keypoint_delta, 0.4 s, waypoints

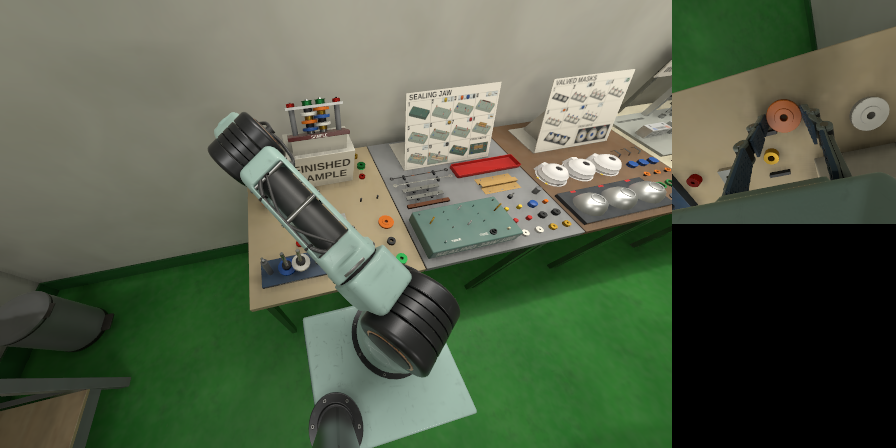R -274 681 585, 1 100 -1, -23 1 97, 58. Base. Camera 704, 0 83 56, 100 0 0

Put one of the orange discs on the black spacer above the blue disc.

R500500500497500510502500489 B500500500
